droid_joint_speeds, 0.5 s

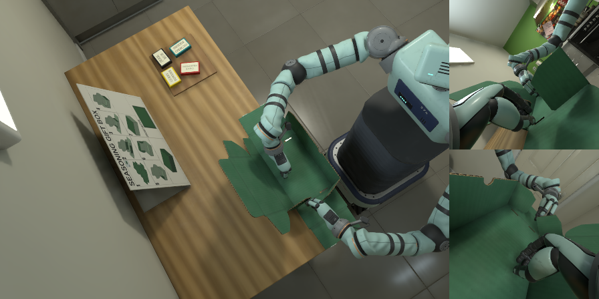R joints 79 39 -38 76 120 -98 -10, 597 -73 895, -1 0 -100, 9 100 0, 5, tips 13 30 104, 18 47 105, 3 48 105. L joints 54 38 -14 91 119 -73 -26, 587 89 918, 16 -56 -81, -21 78 -59, 6, tips 13 -30 105, 18 -48 105, 3 -49 106. Torso joints 151. Base. Camera 869 200 2190, -10 -33 -94, -86 51 -9

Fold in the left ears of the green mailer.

[0.00, 0.00, 0.00, 0.00, 0.00, 0.00, 0.00, 0.97, 0.000, 0.000, 0.000, 0.002, 0.002, 0.001, 0.000, 0.000, 0.000, -0.55, 0.30, 0.27, 0.72, 0.02, 0.04, -0.09, 0.94, 0.000, 0.000, 0.000, 0.000, 0.000, 0.000, 0.000, 0.002, -0.002, 0.000, 0.000, 0.000, 0.000]
